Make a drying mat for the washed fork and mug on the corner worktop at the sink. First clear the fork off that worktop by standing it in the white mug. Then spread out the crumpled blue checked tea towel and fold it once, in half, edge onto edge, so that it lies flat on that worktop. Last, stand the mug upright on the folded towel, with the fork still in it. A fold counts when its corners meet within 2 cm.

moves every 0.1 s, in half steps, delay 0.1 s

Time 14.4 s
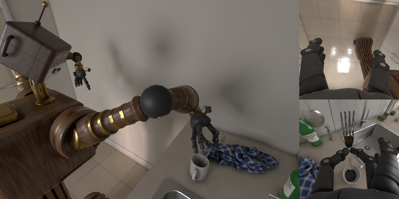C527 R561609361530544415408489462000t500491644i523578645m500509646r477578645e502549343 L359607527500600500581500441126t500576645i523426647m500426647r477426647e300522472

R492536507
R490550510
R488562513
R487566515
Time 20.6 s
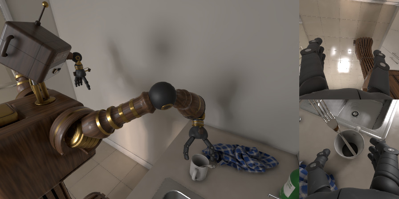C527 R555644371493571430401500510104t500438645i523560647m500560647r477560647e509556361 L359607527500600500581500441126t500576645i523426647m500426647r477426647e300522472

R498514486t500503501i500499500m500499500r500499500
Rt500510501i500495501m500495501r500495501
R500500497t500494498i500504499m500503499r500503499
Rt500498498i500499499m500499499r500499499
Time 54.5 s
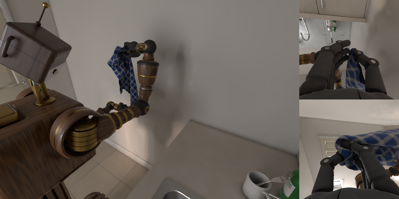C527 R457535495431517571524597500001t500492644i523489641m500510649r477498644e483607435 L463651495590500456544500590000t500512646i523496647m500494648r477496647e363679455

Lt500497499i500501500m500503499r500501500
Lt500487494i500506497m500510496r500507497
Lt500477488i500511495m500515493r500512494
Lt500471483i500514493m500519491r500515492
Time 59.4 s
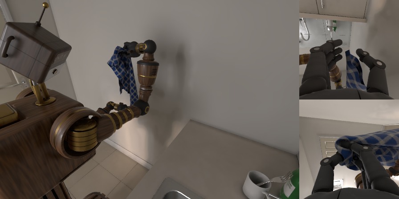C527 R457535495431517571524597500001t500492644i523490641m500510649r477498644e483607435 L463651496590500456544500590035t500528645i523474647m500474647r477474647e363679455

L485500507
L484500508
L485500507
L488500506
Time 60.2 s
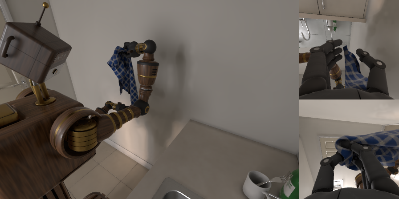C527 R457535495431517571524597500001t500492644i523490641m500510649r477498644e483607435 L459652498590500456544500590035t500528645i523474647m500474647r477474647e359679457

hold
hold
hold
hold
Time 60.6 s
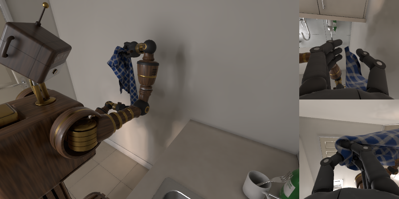C527 R457535495431517571524597500001t500492644i523490641m500510649r477498644e483607435 L459652498590500456544500590035t500528645i523474647m500474647r477474647e359679457

hold
hold
hold
hold
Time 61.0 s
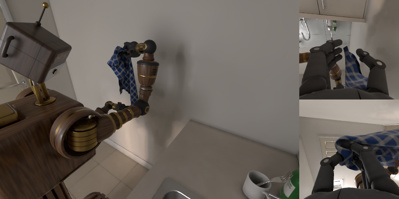C527 R457535495431517571524597500001t500492644i523490641m500510649r477498644e483607435 L459652498590500456544500590035t500528645i523474647m500474647r477474647e359679457

hold
hold
hold
hold
hold
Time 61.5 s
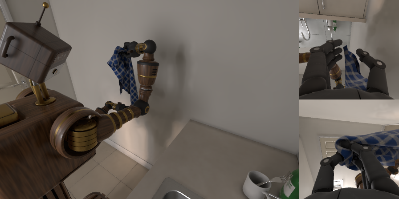C527 R457535495431517571524597500001t500492644i523490641m500510649r477498644e483607435 L459652498590500456544500590035t500528645i523474647m500474647r477474647e359679457

hold
hold
hold
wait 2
L495496494t500499500i500501500r500501500
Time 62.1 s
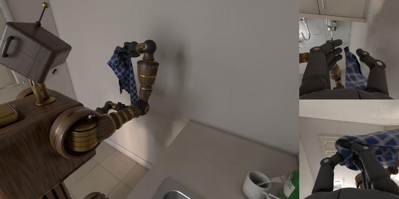C527 R457535495431517571524597500001t500492644i523490641m500510649r477498644e483607435 L459652498590500456544500590035t500528645i523474647m500474647r477474647e359679457

L490496490t500494498i500503499m500503499r500504499
L493496492t500496500i500503500m500503500r500504500
Lt500495500i500505500m500505500r500505500
L500500500r500505500
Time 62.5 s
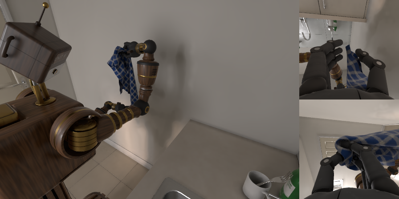C527 R457535495431517571524597500001t500492644i523490641m500510649r477498644e483607435 L458651496590500456544500590030t500524644i523477646m500476646r477477647e359680456

Lt500496500i500504500m500504500r500505500
Lt500496500i500505500m500504500r500505500
Lt500495500i500505500m500504500r500505500
Lt500496500i500505500m500504500r500505500
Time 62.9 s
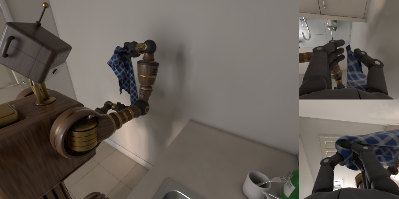C527 R457535495431517571524597500001t500492644i523490641m500510649r477498644e483607435 L458651496590500456544500590021t500520645i523481646m500481646r477483647e359680456

Lt500496500i500505500m500504500r500505500
Lt500496500i500505500m500504500r500505500
Lt500496500i500505500m500504500r500505500
Lt500496500i500505500m500504500r500505500
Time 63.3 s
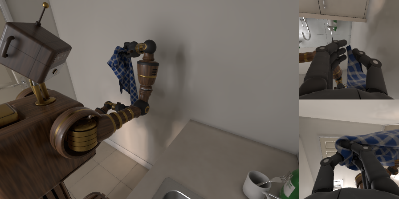C527 R457535495431517571524597500001t500492644i523490641m500510649r477498644e483607435 L458651496590500456544500590013t500516645i523487647m500485646r477488647e359680456

Lt500496500i500505500m500504500r500505500
Lt500496500i500505500m500504500r500505500
Lt500496500i500505500m500505500r500506500
Lt500496500i500505500m500505500r500506500
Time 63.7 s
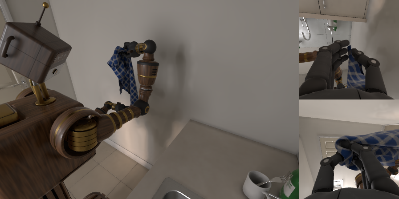C527 R457535495431517571524597500001t500492644i523490641m500510649r477498644e483607435 L458651496590500456544500590004t500512645i523493647m500490646r477494647e359680456

Lt500496500i500505500m500505500r500505500
Lt500496500i500505500m500505500
Lt500495500i500504500m500506500
Lt500494499m500507499
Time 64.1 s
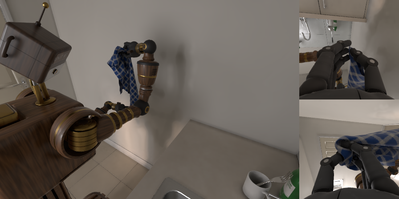C527 R457535495431517571524597500001t500492644i523490641m500510649r477498644e483607435 L458651496590500456544500590000t500510646i523498647m500492648r477499647e359680456

Lt500495498i500502499m500504498r500502499
Lt500485492i500507496m500510495r500507496
Lt500476486i500512494m500516492r500512494
Lt500473483i500513493m500519491r500513493
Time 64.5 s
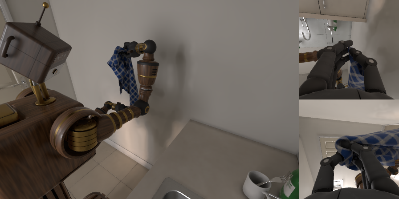C527 R457535495431517571524597500001t500492644i523490641m500510649r477498644e483607435 L458651496590500456544500590000t500508645i523502645m500491648r477503645e359680456

Lr500509495
Lt500476485i500504498
Lt500478486r500503498
hold
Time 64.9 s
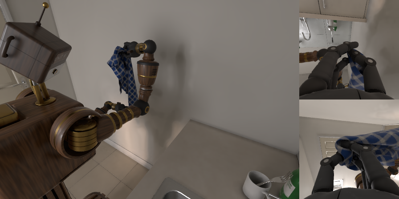C527 R457535495431517571524597500001t500492644i523490641m500510649r477498644e483607435 L458651496590500456544500590000t500503643i523513640m500489649r477510641e359680456

hold
hold
hold
hold
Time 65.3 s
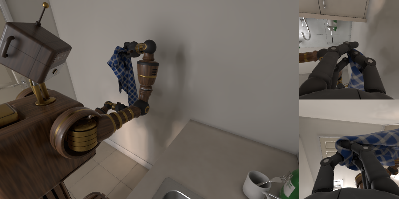C527 R457535495431517571524597500001t500492644i523490641m500510649r477498644e483607435 L458651496590500456544500590000t500503643i523513640m500489649r477510641e359680456

hold
hold
hold
hold
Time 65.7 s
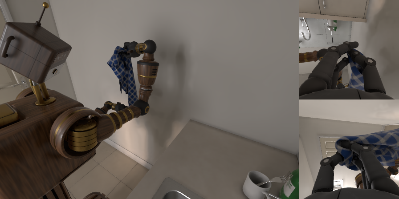C527 R457535495431517571524597500001t500492644i523490641m500510649r477498644e483607435 L458651496590500456544500590000t500503643i523513640m500489649r477510641e359680456

hold
hold
hold
hold
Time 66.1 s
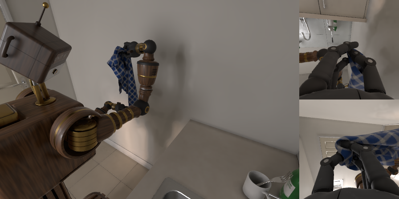C527 R457535495431517571524597500001t500492644i523490641m500510649r477498644e483607435 L458651496590500456544500590000t500503643i523513640m500489649r477510641e359680456

hold
hold
hold
hold
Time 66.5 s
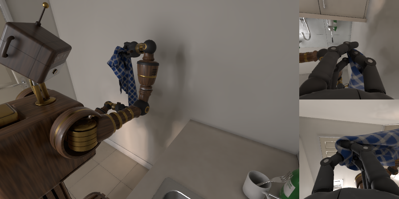C527 R457535495431517571524597500001t500492644i523490641m500510649r477498644e483607435 L458651496590500456544500590000t500503643i523513640m500489649r477510641e359680456

hold
hold
hold
hold
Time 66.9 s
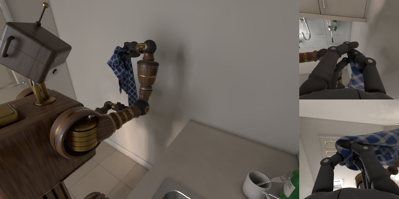C527 R457535495431517571524597500001t500492644i523490641m500510649r477498644e483607435 L458651496590500456544500590000t500503643i523513640m500489649r477510641e359680456

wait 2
R502498497 L498494499
R504498495 L497486500
R509500491502502501500 L496474502
R515500486 L493464502
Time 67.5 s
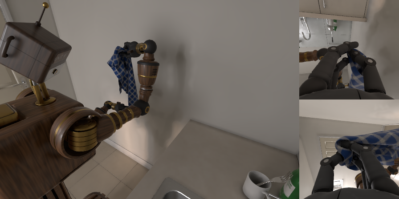C527 R458535494431517571524597500001t500492644i523490641m500510649r477498644e484608434 L458649497590500456544500590000t500503643i523513640m500489649r477510641e359680457

R520502480502502501500 L492450501501502498500
R524502478503504500500 L490438503
R529502474504504501500 L489426505501502498500
R532502469503504502500 L486414505
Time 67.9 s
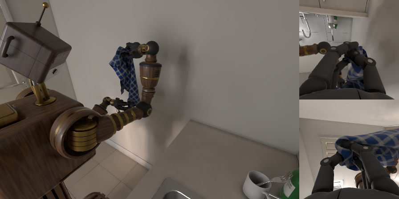C527 R463535490433515573524597501001t500492644i523490641m500510649r477498644e490610429 L456637497590500456544499590000t500503643i523513640m500489649r477510641e360677463

R540502465503506502500 L484400505504500498500
R547502460504506501500 L481388506
R550504455506506502500 L480374507
R553504452505508504500 L479366509504500498500
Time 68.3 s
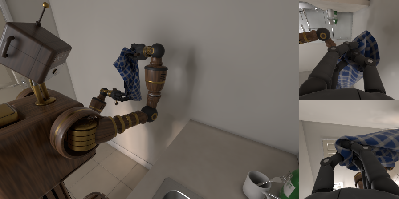C527 R473536482437512576522597503001t500492644i523490641m500510649r477498644e499612418 L452614499589500455545497589000t500503643i523513640m500489649r477510641e364670476

R555504451505510504500 L479362509504498498500
R553506452505510504500 L479358505
R543514457503508502500 L487356498501498498500
R532524466502508501500 L496358492502500497500
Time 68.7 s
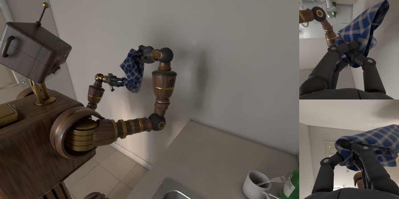C527 R485537472442508581520598505001t500492644i523490641m500510649r477498644e508616402 L448583501590501456544495590000t500503643i523513640m500489649r477511641e370653493

R513540482498506499500 L506360485500502497500
R495556496497504498500 L513360479
R484566505495502496500 L515358476500502497500
R480568507494502495500 L515358476498502496500
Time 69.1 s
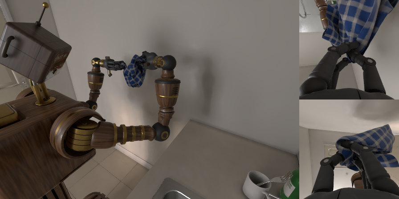C527 R487548469446510584521598502001t500492644i523489641m500510649r477498644e509625393 L449551497589500455545494589000t500503643i523513640m500489649r477511641e383629501

R477568508494502495500 L513360475
R477568508495504496500 L513364475497498500500
R480564507495504496500 L512374477497498500500
R481558506495502496500 L511384478496498499500
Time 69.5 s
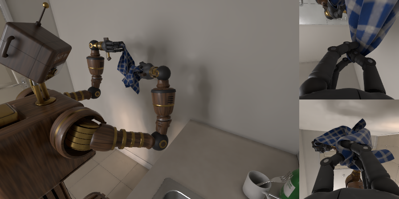C527 R482564471449515585524597498001t500492644i523489641m500510649r477498644e506635389 L453520492589499455545495589000t500503643i523513640m500489649r477511641e390601503

R482550504497502498500 L509396481
R486544505497502498500 L508410486498496499500
R488538506497502498500 L507422488497494498500
R488532503 L507434488
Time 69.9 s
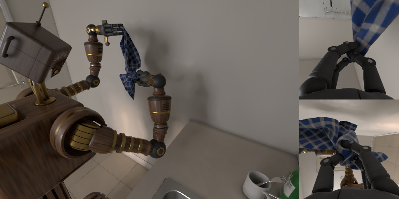C527 R479575472451518585526596495001t500492644i523489641m500510649r477498644e503643386 L455499488590498456544497590000t500503643i523513640m500489649r477511641e391582501

R490526503498500499500 L505448489498498499500
R494520501 L503460492497498500500
R496514502498502499500 L501472496
R497508500 L500482497
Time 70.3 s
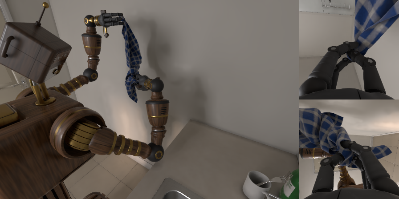C527 R477580473451519585526596494001t500492644i523489641m500510649r477498644e501646385 L456488486590497457543499590000t500503643i523513640m500489649r477511641e391573498

hold
hold
hold
hold
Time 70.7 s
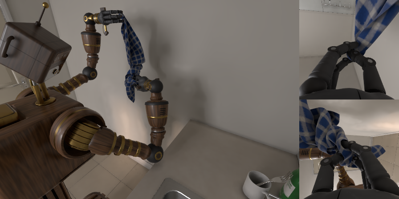C527 R477581473452519586527596493001t500492644i523489641m500510649r477498644e501646385 L457486486591497458542499591000t500503643i523513640m500489649r477511641e391572498

hold
hold
hold
hold
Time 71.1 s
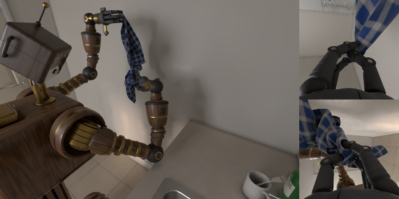C527 R477581473452519585527596493001t500492644i523489641m500510649r477498644e501646385 L457486486591497458542499591000t500503643i523513640m500489649r477511641e391572498

hold
hold
hold
hold
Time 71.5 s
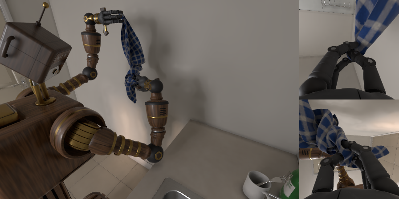C527 R477581473452519586527596493001t500492644i523489641m500510649r477498644e501646385 L457487486591497458542499591000t500503643i523513640m500489649r477511641e391572498

hold
hold
hold
hold
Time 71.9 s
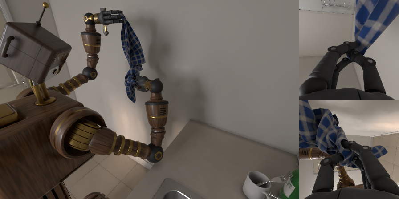C527 R477581473452519586527596493001t500492644i523489641m500510649r477498644e501646385 L457487486591497458542499591000t500503643i523513640m500489649r477511641e391572498

hold
hold
hold
hold
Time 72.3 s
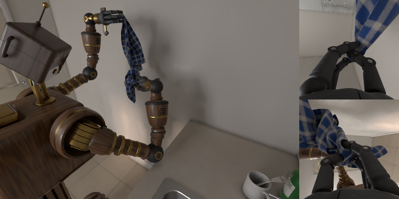C527 R477581473452519586527596493001t500492644i523489641m500510649r477498644e501646385 L457487486591497458542499591000t500503643i523513640m500489649r477511641e391572498

Rt500519489i500503501m500482492r500495497
Rt500502496i500518505m500498496r500511501
Rt500481500i500537506m500514497r500523502
Rt500473501i500540505m500520498r500529502
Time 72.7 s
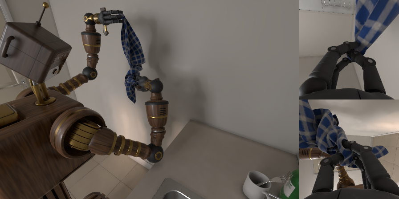C527 R477581473452519585527596493002t500492643i523497643m500511648r477502644e501646385 L457487486591497458542499591000t500503643i523513640m500489649r477511641e391572498

Rt500470502i500532502m500524499r500524502
Rt500483501i500517500m500515500r500518501
Rt500493500i500507500m500507500r500509500
Ri500502500m500501500
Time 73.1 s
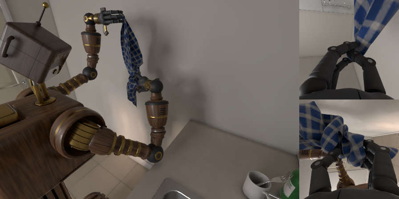C527 R477581473452519586527596493050t500466645i523532646m500533646r477530647e501646385 L457487486591497458542499591000t500503643i523513640m500489649r477511641e391572498

Rt500493500i500507500m500507500r500509500 L500498500500498500500
L500500503
Rm500506500 L499500504
L500502510500498500500
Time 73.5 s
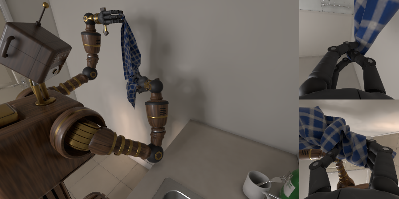C527 R477581473452519586527596493060t500461645i523538647m500539647r477539647e501646385 L457487487591497458542499591000t500503643i523513640m500489649r477511641e390572498

R498502499500500497500 L501504516
R500504497499498494500 L500506520500496500500
R499510494498496489500 L501506526500496500500
R500518490497494480500 L502506528500494500500
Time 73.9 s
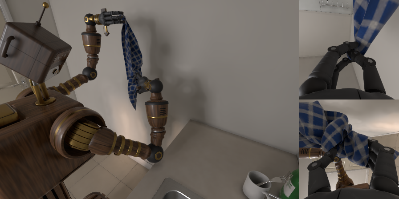C527 R477582473452521585530595493063t500459645i523539646m500540647r477540647e501646385 L457488491592497461539499592000t500503643i523513640m500489649r477511641e389573500

R501528486497490470500 L501508533502494501500
R500536483496488462500 L501510536502494501500
R499544482493486455500 L503510537500494500500
R497552483492482450500 L504510535500494500500
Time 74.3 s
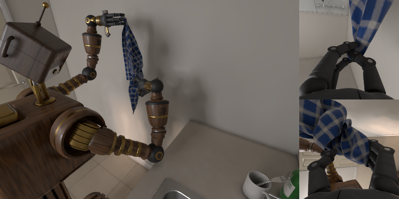C527 R477589469452536580553585494064t500458645i523539646m500540647r477540647e501645385 L458490498593498465535499594000t500503643i523513640m500489649r477511641e388574502

R494560491495478446500 L502508531499494502500
R494564501497478446500 L500506527499494502500
R494568505500478446500 L499506522500494500500
R492572507506478448500 L500504517
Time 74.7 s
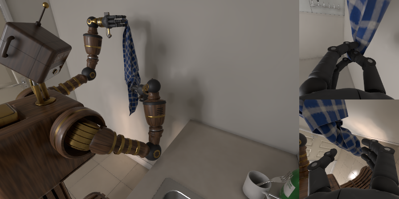C527 R476604468459556572583556503064t500458645i523539646m500540647r477540647e495651392 L458492505595498469531500595000t500503643i523513640m500489649r477511641e386575503

R492572507511480451500 L502502511
R492568504512480457500 L502500504502498501500
R493560502514482463500 L500500500
R496548502513486472500 L498498499
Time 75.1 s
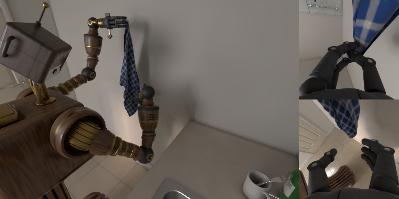C527 R475620469469563571595523521064t500458645i523539646m500540647r477540647e485662391 L459493508595499470530499595000t500503643i523513640m500489649r477511641e386574503

R496534502511490481500
R498520503507494488500
R499510502503496492500
R498504499
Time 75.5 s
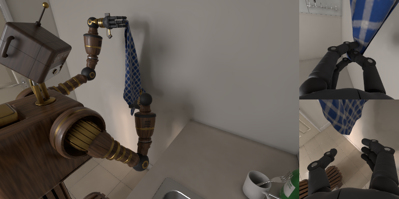C527 R474627470473562574596508528064t500458645i523539646m500540647r477540647e481666387 L459493508595499470530499595000t500503643i523513640m500489649r477511641e386574503

hold
hold
hold
hold
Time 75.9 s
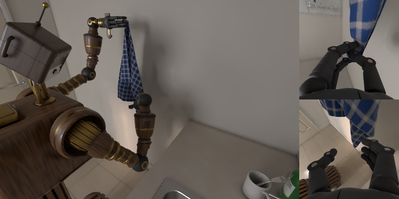C527 R474627470473562574595508529064t500458645i523539646m500540647r477540647e481666387 L459493508595499470530499595000t500503643i523513640m500489649r477511641e386574503

hold
hold
hold
hold
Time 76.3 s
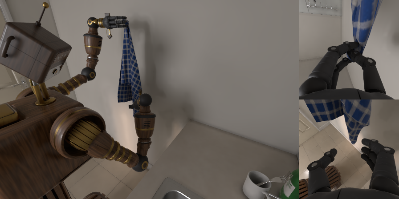C527 R474627470473562574595508529064t500458645i523539646m500540647r477540647e481666387 L459493508595499470530500595000t500503643i523513640m500489649r477511641e386574503

hold
hold
hold
hold
